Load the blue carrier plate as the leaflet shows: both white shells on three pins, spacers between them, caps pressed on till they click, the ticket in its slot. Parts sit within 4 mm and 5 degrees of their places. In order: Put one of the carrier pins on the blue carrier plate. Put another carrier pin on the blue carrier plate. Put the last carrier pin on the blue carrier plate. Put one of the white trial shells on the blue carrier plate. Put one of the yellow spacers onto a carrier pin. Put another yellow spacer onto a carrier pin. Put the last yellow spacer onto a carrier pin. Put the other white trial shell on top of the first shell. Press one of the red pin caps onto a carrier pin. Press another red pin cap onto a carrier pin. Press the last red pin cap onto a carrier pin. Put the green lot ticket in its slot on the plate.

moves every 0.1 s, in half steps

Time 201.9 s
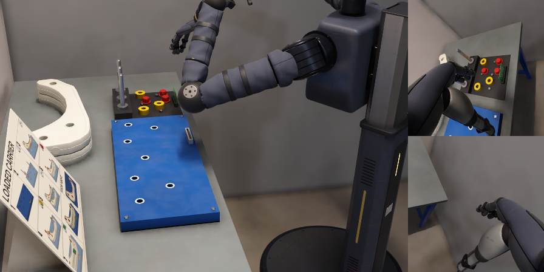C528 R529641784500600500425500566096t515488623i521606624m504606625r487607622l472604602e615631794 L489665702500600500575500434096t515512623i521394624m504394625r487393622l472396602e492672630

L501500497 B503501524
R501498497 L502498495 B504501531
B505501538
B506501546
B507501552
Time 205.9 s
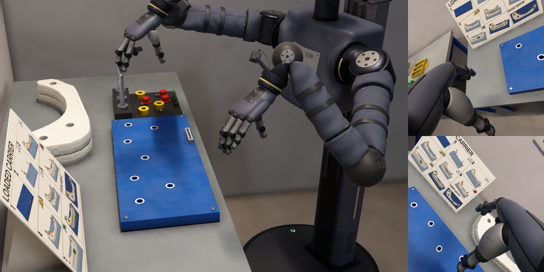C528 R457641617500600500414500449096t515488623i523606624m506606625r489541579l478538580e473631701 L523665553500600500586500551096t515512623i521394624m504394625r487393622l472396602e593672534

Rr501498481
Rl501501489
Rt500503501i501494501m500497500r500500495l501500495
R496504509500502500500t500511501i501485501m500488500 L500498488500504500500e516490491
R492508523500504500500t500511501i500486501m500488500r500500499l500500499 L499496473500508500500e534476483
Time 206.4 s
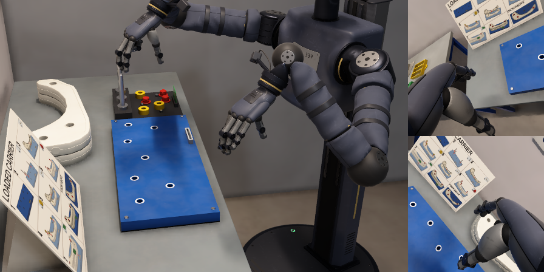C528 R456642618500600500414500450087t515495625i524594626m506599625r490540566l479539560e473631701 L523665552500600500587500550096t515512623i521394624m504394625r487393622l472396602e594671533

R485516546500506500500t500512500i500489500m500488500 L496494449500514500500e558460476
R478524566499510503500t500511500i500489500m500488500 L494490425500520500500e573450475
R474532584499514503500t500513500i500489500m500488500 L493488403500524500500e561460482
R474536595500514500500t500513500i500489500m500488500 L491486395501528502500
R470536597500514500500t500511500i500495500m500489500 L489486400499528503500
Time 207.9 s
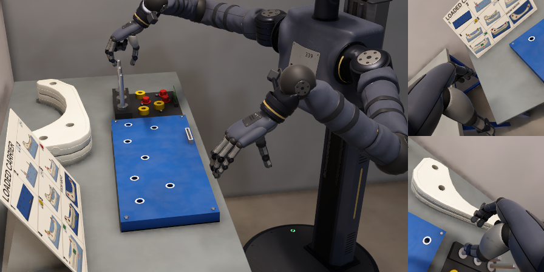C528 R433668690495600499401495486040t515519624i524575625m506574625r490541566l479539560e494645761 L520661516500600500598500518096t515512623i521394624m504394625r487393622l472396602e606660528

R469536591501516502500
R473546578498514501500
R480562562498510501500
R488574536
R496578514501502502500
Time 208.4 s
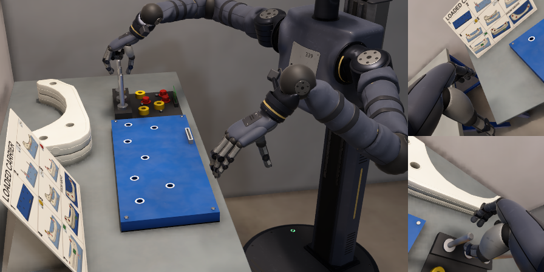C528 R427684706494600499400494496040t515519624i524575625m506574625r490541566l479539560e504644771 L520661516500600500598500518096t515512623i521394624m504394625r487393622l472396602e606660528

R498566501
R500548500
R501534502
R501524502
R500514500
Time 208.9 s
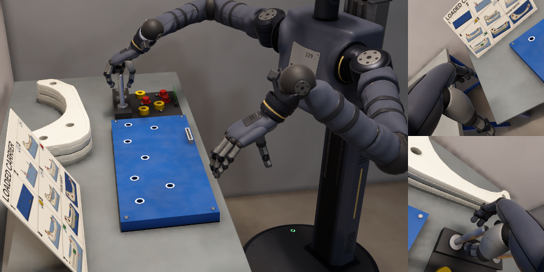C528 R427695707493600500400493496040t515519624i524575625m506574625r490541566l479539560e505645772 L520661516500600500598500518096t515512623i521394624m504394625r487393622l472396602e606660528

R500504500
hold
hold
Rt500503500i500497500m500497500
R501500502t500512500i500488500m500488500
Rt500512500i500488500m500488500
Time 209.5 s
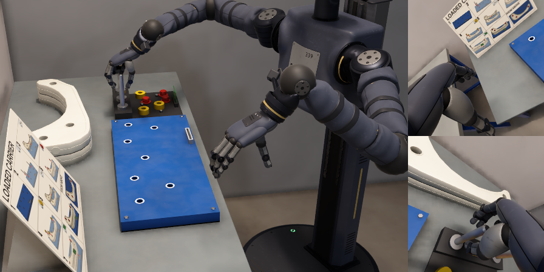C528 R427695707493600500400493496027t515526625i524568626m506567626r490541566l479539560e505645772 L520661516500600500598500518096t515512623i521394624m504394625r487393622l472396602e606660528

Rt500512500i500487500m500488500
Rt500504500i500494500m500494500
Rt500504500i500496500
Rt500504499i499497499m500497499
Rt501515494i498492497m500493496r500500497l500500498
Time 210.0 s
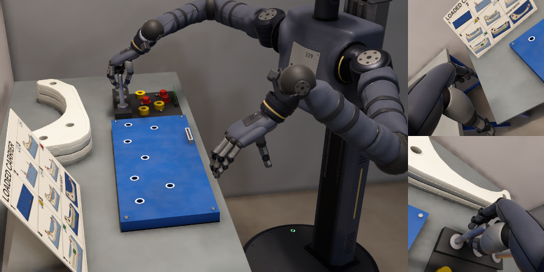C528 R427695707493600500400493496010t515533625i523558625m506559626r490541566l479539560e505645772 L520661516500600500598500518096t515512623i521394624m504394625r487393622l472396602e606660528

R500490500t502517494i498492497m500492496l500500497
R501476502t501513496i499494498r500500497
R501458502t501513496i499493498m499491497r500500497l501500497
R502446499r500500497
R504440495499496498500t500515495m500491496r500500497l501501498
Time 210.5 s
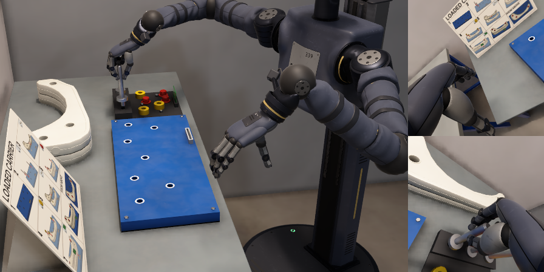C528 R427686707493600500400493496007t516535624i523556625m505557625r490540561l479539555e506645772 L520661516500600500598500518096t515512623i521394624m504394625r487393622l472396602e606660528

R509438488499492498500m500492496r500500497l500500498
R529448465500488500500l500500498
R549462440502486499500t500513496i499495498m500493497r500501497l500500498
R559482425502486499500t499511496i499496498m500494497l500501498
R561496422500486500500t499510497
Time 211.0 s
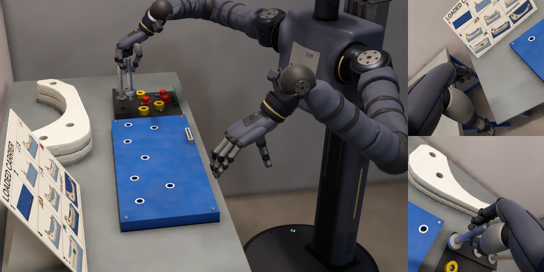C528 R438676693494600499401494484007t516534624i523556625m506558625r491541557l479540552e502645769 L520661516500600500598500518096t515512623i521394624m504394625r487393622l472396602e606660528

R565502420500486500500t499509497i500497499m500495497r499501499l500501499e471504477
R566502421500486500500t499510497m500494497r499501499l500501499e467504470
R562502423500486500500t499511497i499496499m500493497e462508466
R557506431499488498500r500501499
R541516447499490498500
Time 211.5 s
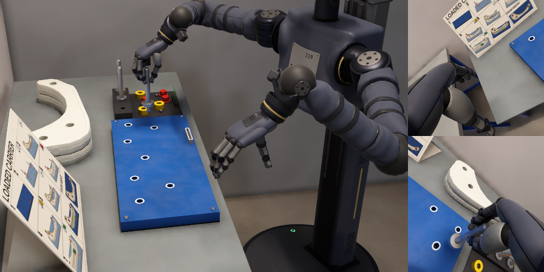C528 R455677673494600498404494472008t515535624i523556625m506558625r490542556l478541551e494647761 L520661516500600500598500518096t515512623i521394624m504394625r487393622l472396602e606660528

R528528464m499494497
R517536481500496500500t499509497i500497499
R508534493500498500500t499507498m500495498
R503526498t499506498i500498499
R502518499
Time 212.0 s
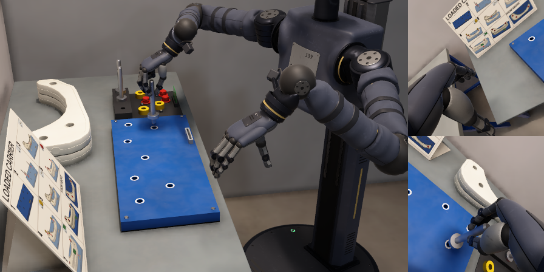C528 R458686669494600498405494470008t515534624i524556625m506558625r490543556l478541551e491650758 L520661516500600500598500518096t515512623i521394624m504394625r487393622l472396602e606660528

R500510500m500496498
Rm500495498
Rt500508497m499494497
Rt500509497i499497499
Rt500510497m499493497
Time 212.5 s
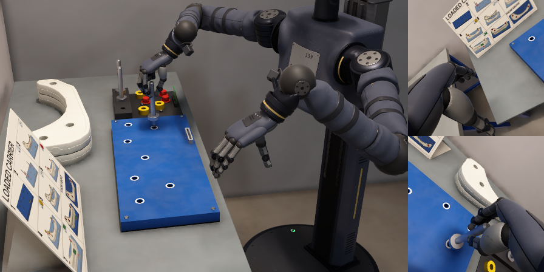C528 R458687670494600498405494470008t515534624i524556625m506558625r490543556l478541551e492650758 L520661516500600500598500518096t515512623i521394624m504394625r487393622l472396602e606660528

R501502502t500513496i499495498m500492496
R502504503t500514495m500491496
R502506503i499494498
R501508502
R500508500
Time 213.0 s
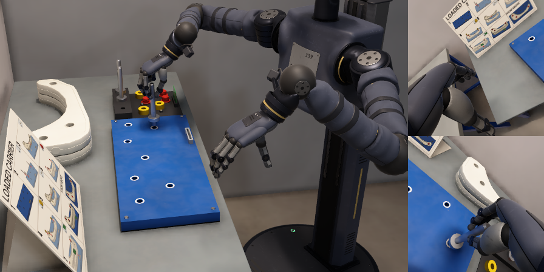C528 R458688670494600498405494470007t515535624i524555624m506558625r490543556l478541551e492650759 L520661516500600500598500518096t515512623i521394624m504394625r487393622l472396602e606660528

R500508500
R500508500
R500508500
Rt500512496i498496498
hold
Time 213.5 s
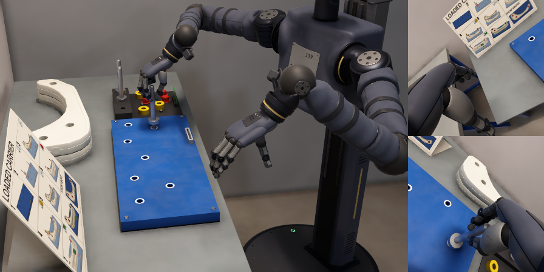C528 R458690670494600498405494470007t515535624i524555624m506558625r490543556l478541551e492651759 L520661516500600500598500518096t515512623i521394624m504394625r487393622l472396602e606660528

hold
R505502497
R507506496t500514495i499494498
R505514497t500515495m500490495
R503518498
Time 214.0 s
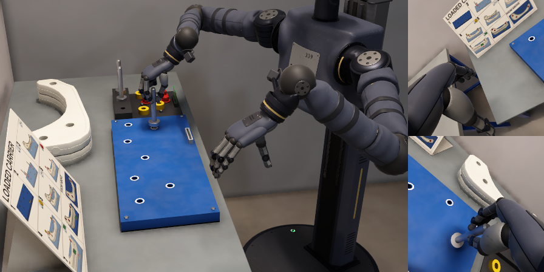C528 R459693669494600498405494470007t515535624i524555624m506558625r490543556l478541551e492651759 L520661516500600500598500518096t515512623i521394624m504394625r487393622l472396602e606660528

R502518499
R501516502m499490496
hold
Rt500514495i499496498m500491496
hold
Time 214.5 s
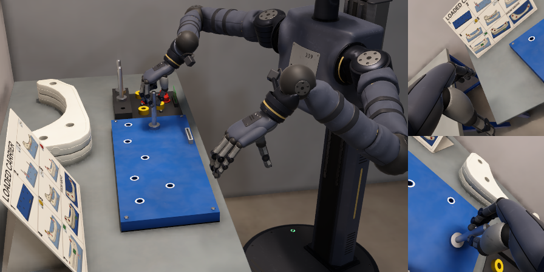C528 R459695670494600498405494470007t515535624i524555624m506558625r490543556l478541551e492652759 L520661516500600500598500518096t515512623i521394624m504394625r487393622l472396602e606660528

Rt500513496i499496499
Rt500510497i499497499m499493497
Rt500503499i500499500m499498499
R502498499t500499500i500501500m500501500
Rt500498500i500502500m500502500
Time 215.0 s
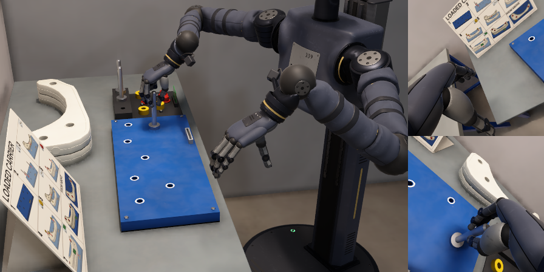C528 R459695669494600498405494470010t515533624i524556625m506559625r490543556l478541551e492652759 L520661516500600500598500518096t515512623i521394624m504394625r487393622l472396602e606660528

R502496499t500497500i500503500m500503500
R500486500500502500500t500496500i500504500m500504500
R500472500500504500500t500488500i500514500m500513500r500500503l500500503
R500444500500506500500i500515501m500513500r500499504l500499503
R498422504500510500500t500491500m500509500r500498507l501498506
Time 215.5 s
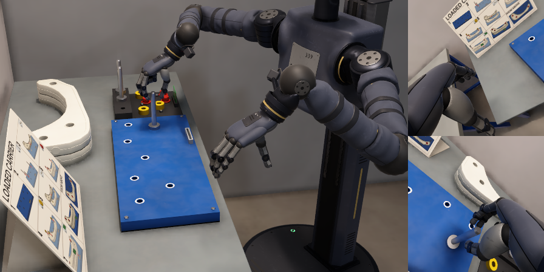C528 R459686670494600498404494474035t515522624i524571625m506573625r490542559l478541554e491651758 L520661516500600500598500518096t515512623i521394624m504394625r487393622l472396602e606660528

R484418521500512500500r500499504l500499503
R468428546500514500500i500502500r500501503l500500503
R455458571500514500500r500500502l500500502
R448488587500514500500r500500502
R443500594500512500500
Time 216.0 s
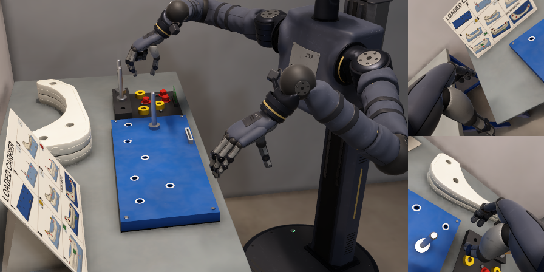C528 R448674686494600499401494486040t515519624i524574625m506574625r490541564l478540558e497646764 L520661516500600500598500518096t515512623i521394624m504394625r487393622l472396602e606660528

R443500594500512500500r500500502l500500501
R442502593500512500500r500499501
R441506591500512500500r500499501
R441504591501514502500l501499501
R443504590501514502500
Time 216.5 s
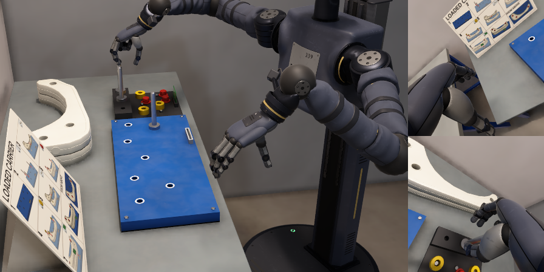C528 R432675711494600500400494498040t515519624i524574625m506574625r490540566l479539559e509643774 L520661516500600500598500518096t515512623i521394624m504394625r487393622l472396602e606660528

R450516581500512500500
R459534569500510500500
R476558543
R492574518501502502500
R498566504
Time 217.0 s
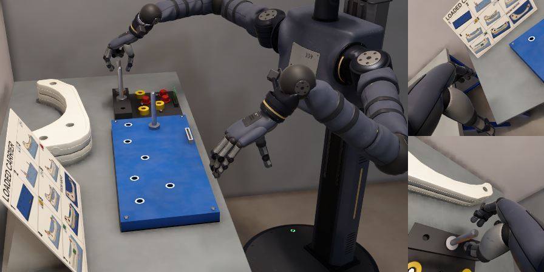C528 R425688724494600500400494504040t515519624i524574625m506574625r490540566l479539560e513642777 L520661516500600500598500518096t515512623i521394624m504394625r487393622l472396602e606660528

R498548501
R501534502
R503526501
R501514502
R500504500
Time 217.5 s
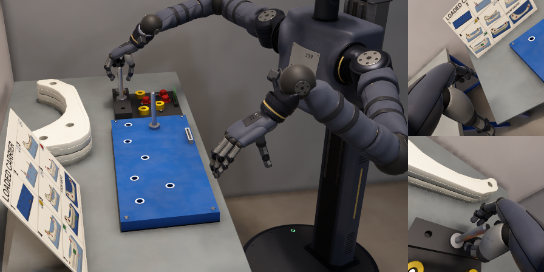C528 R424695724494600500400494504040t515519624i524574625m506574625r490540566l479539560e513642777 L520661516500600500598500518096t515512623i521394624m504394625r487393622l472396602e606660528

hold
hold
Rt500508500i500491500m500491500
R499500498t500512500i500488500m500488500
Rt500511500i500487500m500487500
R497500499t500510500i500494500m500494500
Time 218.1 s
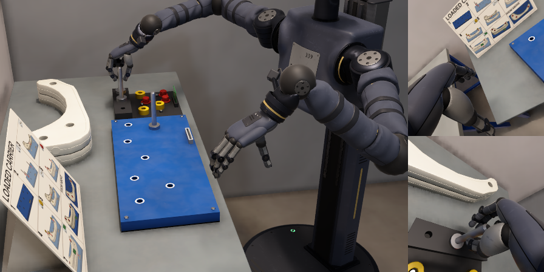C528 R424695724494600500400494504017t515530624i524562626m506562626r490540566l479539560e513642776 L520661516500600500598500518096t515512623i521394624m504394625r487393622l472396602e606660528

Rt500503500i500495500m500495500
R500498500t500502500
Rt500504499i499496499m500496499
R500498500t502519493i498491496m500491495r500500498l500501498
R500488500t503530487i497486494m499486492r500500497l500500497
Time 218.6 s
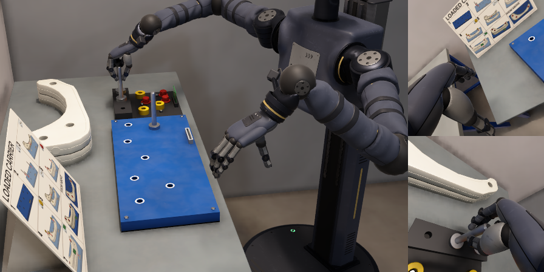C528 R424695724494600500400494504007t516535624i523556624m506559625r490540565l479539559e512642776 L520661516500600500598500518096t515512623i521394624m504394625r487393622l472396602e606660528

R499474498t502526489i498489496
R500456500t501521492i498491497m499487494r500500497l501500497
R502442499t500515495i499494498m500490495r500500497
R503432489500494500500l501501498
R508430473500488500500m500491496r500500497l500500498
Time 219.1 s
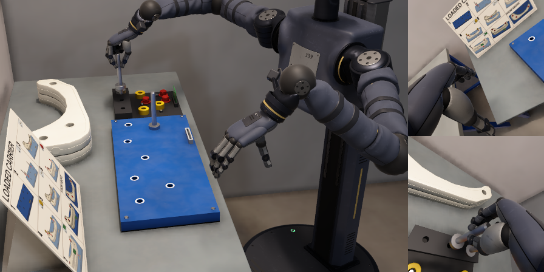C528 R424681722494600500400494501006t516536624i523555624m505559625r490540561l480540555e512642776 L520661516500600500598500518096t515512623i521394624m504394625r487393622l472396602e606660528

R515450441500484500500l500500498
R521474412502482499500t499513495i499496498m500492496r500501497l500500498
R527492397502482499500t499512496l500501498e458510471
R529500396500482500500t499511496e456510467
R529502396499482498500r499501498l500501499e453512462 Le502498499
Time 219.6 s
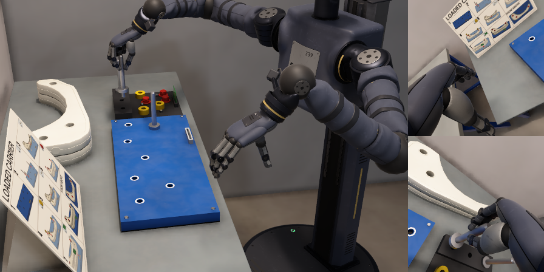C528 R431676698494600499401494484006t516536624i523555624m505559625r490541557l479540552e503644770 L520661516500600500598500518096t515512623i521394624m504394625r487393622l472396602e607659528

R526500396499482498500t499513495m500490496l500501499
R526496396498484501500t499515495i499495499r500501499
R530500398500484500500t499516494i499494498m500489495r500502499l500501499
R532496399500482500500
R533494396500482500500t499514495m500490495
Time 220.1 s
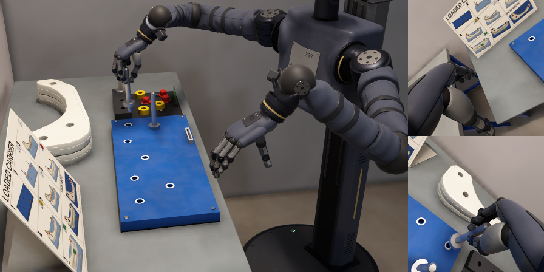C528 R439676669495600498405494468006t516536623i524555624m505559625r490543556l478542551e489648756 L520661516500600500598500518096t515512623i521394624m504394625r487393622l472396602e607660528

R535496395498482501500t499513495i499496498
R536500397500482500500t499512496m501491496
R538500398500484500500i499497499e460502426
R540498397500484500500t498512496
R541498398500482500500
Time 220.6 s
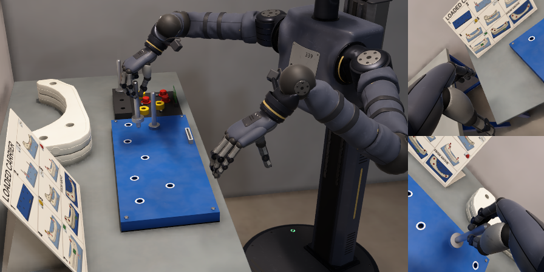C528 R450676641495600498412494453006t516536624i524555624m507559626r490543556l478542550e478650735 L520661516500600500598500518096t515512623i521394624m504394625r487393622l472396602e607660528

R542498400498482501500t498511496m499492497
R542498400498482501500
R540500401500482500500t499510496i499498499m499493496
R542502400500484500500t499509497m500491496
R542502400497484499500
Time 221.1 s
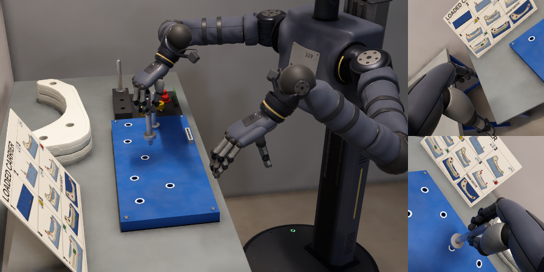C528 R461676614495600497420494440007t515536623i523555624m506559626r490543556l478542550e472650710 L520661516500600500598500518096t515512623i521394624m504394625r487393622l472396602e607660528

R545502401497482499500t500513496i499496499m500490496
R543502402500482500500t500514495m499489495
R541500403500482500500t500515495i499495499
R540500408498484501500t500514495
R534512426498486501500t500513496i499496498
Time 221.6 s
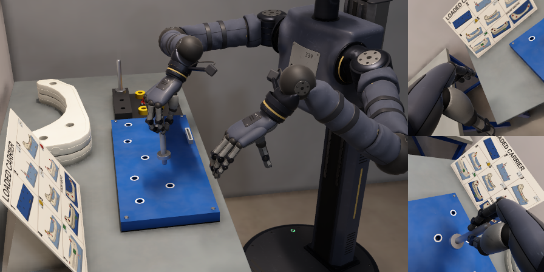C528 R473677588496600496431494428006t515536623i523554625m505559626r490543556l478542550e474649687 L520661516500600500598500518096t515512623i521394624m504394625r487393622l472396602e607660528

R523524448498490501500t499511496m501491496
R513532474t499510497i499497499m501492496
R507534492i499498499
R503530498
R503522501t500510497m499492497
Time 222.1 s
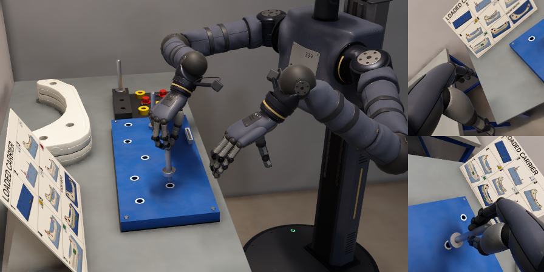C528 R476685582496600495433494426007t515535624i523555624m507559626r490543556l478542550e476653681 L520661516500600500598500518096t515512623i521394624m504394625r487393622l472396602e607660528

R501512502i500498500
Rm499491496
R500498500
Rt500509497i499498499m500492496
Rt499507498i499499499m500493497e502508499
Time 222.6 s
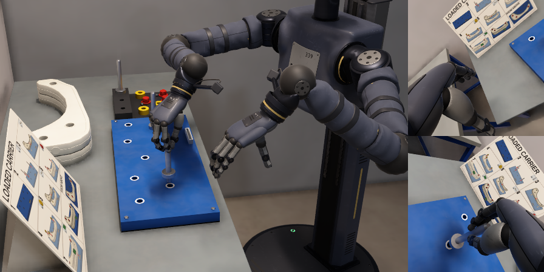C528 R476686582496600495433494426007t515535624i523555625m506559626r490543556l478542550e476654681 L520661516500600500598500518096t515512623i521394624m504394625r487393622l472396602e607660528

R502504499t499506498m500494497
R503510501
R502510499t499508498m500492497
R500508500t500510497i500498499m500491496
R500508500t500512496i500497499
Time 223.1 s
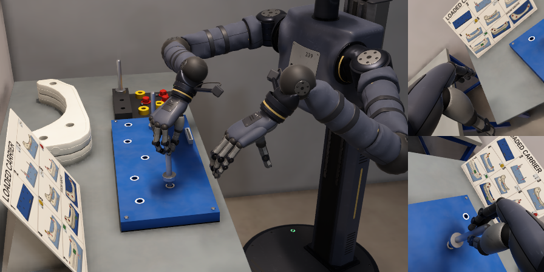C528 R476689582496600495433494426007t515535624i523555624m506559626r490543556l478542550e477656681 L520661516500600500598500518096t515512623i521394624m504394625r487393622l472396602e607660528

R500508500t500511496
R500508500t500510497
R500508500m500492496
R500508500
hold
R500508500
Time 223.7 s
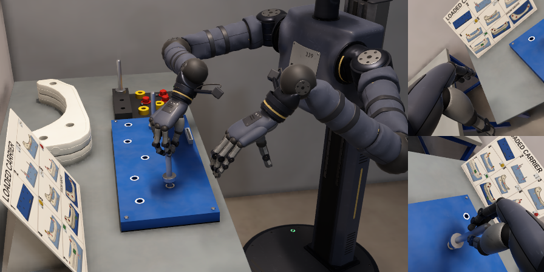C528 R476689582496600495433493426006t515535624i524555624m506559625r490543556l478542550e477656681 L520661516500600500598500518096t515512623i521394624m504394625r487393622l472396602e607659528

hold
hold
R500498500t500511496m500491496
R499490498
R500488500
R499488503
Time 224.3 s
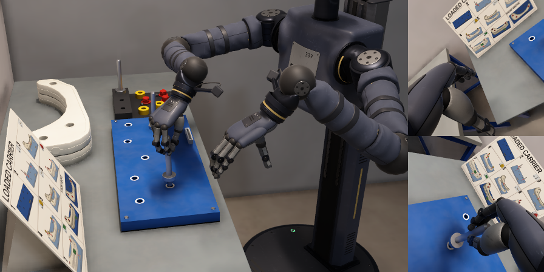C528 R476688582496600495433494426007t515535624i524555624m507559625r490543556l478542550e477656680 L520661516500600500598500518096t515512623i521394624m504394625r487393622l472396602e607660528

R500496504t500513496i499497499
R501502502m499490496
hold
hold
R500500500t500511496m499491496
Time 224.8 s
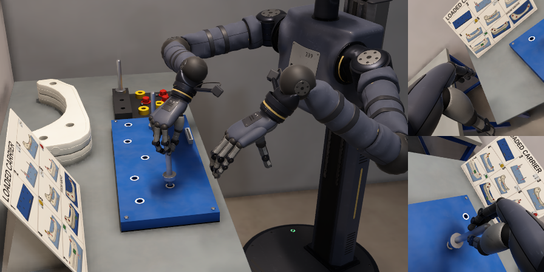C528 R476688582496600495433494426006t515535624i524555624m506559626r490543556l478542550e477656681 L520661516500600500598500518096t515512623i521394624m504394625r487393622l472396602e607659528

Rt500510497m500492496
Ri499498499
R500498504t500509497
R499498507
R498500505
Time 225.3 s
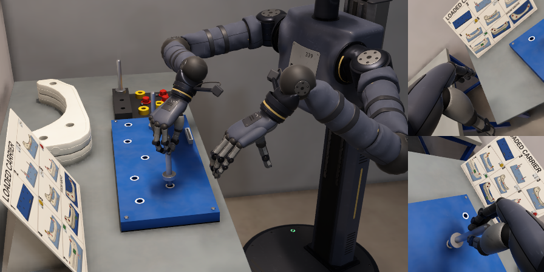C528 R476688583496600495433494426007t515535624i523555624m507559625r490543556l478542550e477656681 L520661516500600500598500518096t515512623i521394624m504394625r487393622l472396602e607660528

R499504503t500511496m499491496
R501508502t500512496i499497499
R503508501t500513496
R500508500t500513496i499496499m499490496
R500506500t500514496
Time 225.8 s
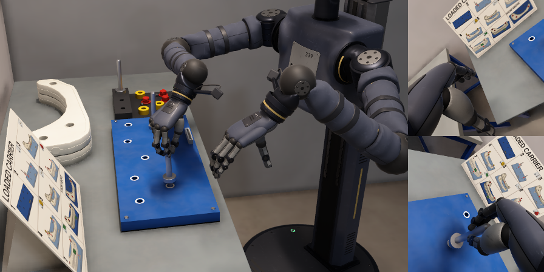C528 R476691583496600495433494426006t515535624i523555625m506559626r490543556l478542550e477657682 L520661516500600500598500518096t515512623i521394624m504394625r487393622l472396602e607660528

R500504500t500513496m500490495
Rt500512496m500491496
Rt499509497i499498499m500492496
Rt499507498m500493497
R501500502t499506498i500499500m500494497
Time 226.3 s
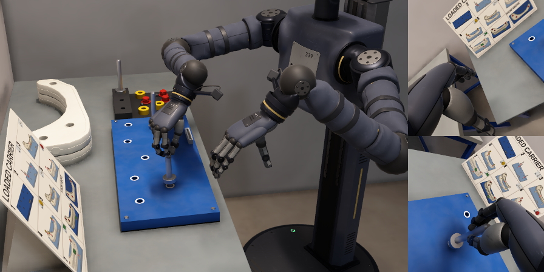C528 R476691583496600495433494426007t515535624i523555625m506559626r490543556l478542550e477657682 L520661516500600500598500518096t515512623i521394624m504394625r487393622l472396602e607660528

R505502502t499506498l500500501
R507506501t499506498i500499500r500500501
R507512501
R503516501i500500499m500495498
R500516500
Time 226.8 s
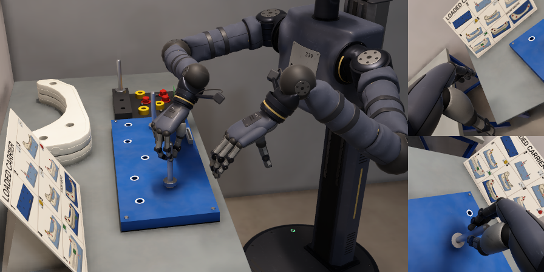C528 R477694583496600495434494426008t515534624i524555625m506558625r490543557l478542551e477658682 L520661516500600500598500518096t515512623i521394624m504394625r487393622l472396602e607660528

R498514501t499507498m500494498
R500508500t499510497i499498500m500493497
Rt500512496i499496499m500491496
Rt500513496r500500499
Rt500512496
Rt500509497i499498499m499494497
Rt500503499i500499500m500498499r500500501
R501500502t500499500i500501500m500501500
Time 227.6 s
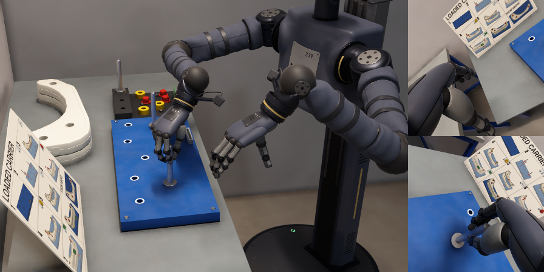C528 R477695583496600495433494426008t515535624i523556625m506559625r490543556l478542551e477659682 L520661516500600500598500518096t515512623i521394624m504394625r487393622l472396602e607660528

Rt500498500i500502500m500502500
R498496501t500497500i500504500m500503500
R498486501500502500500t500496500i500505500m500504500
R500470500500504500500t500488500i500514500m500512499r500498503l501498503
R501444502500508500500t500488501i500514501m500512500r500499504l500499503
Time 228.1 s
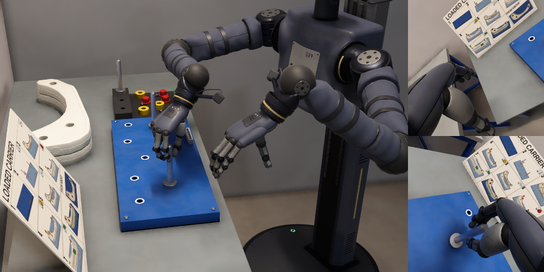C528 R477692583496600495432494427021t515528624i524563625m506566625r490542558l478541552e477657682 L520661516500600500598500518096t515512623i521394624m504394625r487393622l472396602e607660528

R498422505500512500500t500491500m500509500r500500504l500499504
R491416521500516500500r500500504
R484426544500518500500e492468518
R475454574500518500500i500501500l500500502
R468486597502518499500r500500502
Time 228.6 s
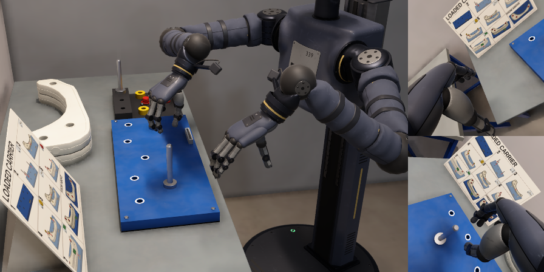C528 R474674592495600496422494437039t515520624i524574626m506574625r490541563l478540556e475648686 L520661515500600500598500518096t515512623i521394624m504394625r487393622l472396602e607659528

R464500603502516499500
R468500601500516500500r500499502l501499502
R468500601500516500500l501499502
R465502600502516499500
R463502601502516499500e507508590
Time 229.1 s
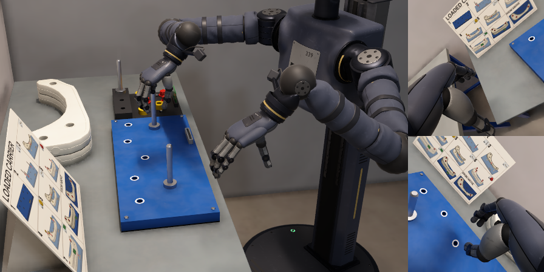C528 R464674620495600496414494450040t515520624i524574626m506574625r490541566l479539559e472649711 L520661516500600500598500518096t515512623i521394624m504394625r487393622l472396602e607659528

R463504601502516499500
R465502600502516499500
R468498598500516500500
R468498598500516500500
R467500599502516499500
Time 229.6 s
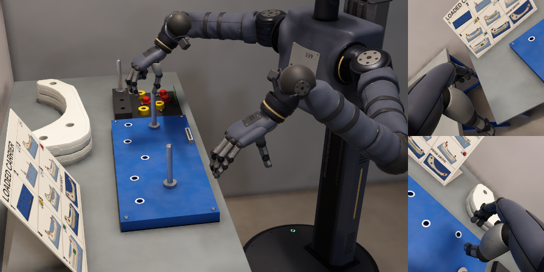C528 R454674647494600497407494464040t515520624i524574626m506574625r490540566l479539559e478650736 L520661516500600500598500518096t515512623i521394624m504394625r487393622l472396602e606660528

R465500600502516499500
R467498599503516501500
R467498599501516502500
R465500600500516500500
R465500600500518500500
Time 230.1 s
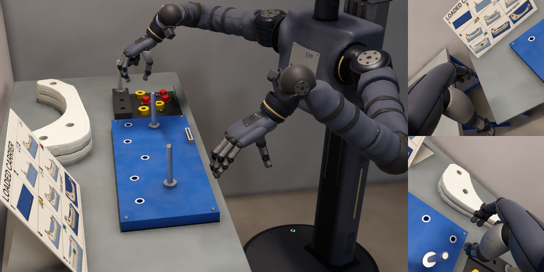C528 R444674675494600499403494478040t515520624i524574626m506574625r490540566l479539559e490647757 L520661516500600500598500518096t515512623i521394624m504394625r487393622l472396602e607660528

R465502600500518500500
R468502601500516500500
R467498599500516500500
R464498599500516500500
R464500599500516500500
